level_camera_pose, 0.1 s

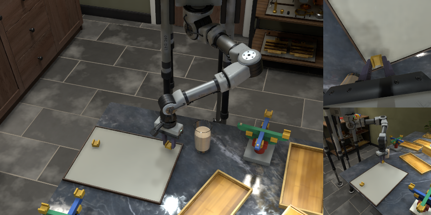R -22 1309 1199, 0 100 0, -86 0 50, 30. Base. Camera 1358, -3 68 74, 100 4 0
R494827550500600500414500550030 B500500500

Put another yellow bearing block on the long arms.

R494824550500600500414500550020
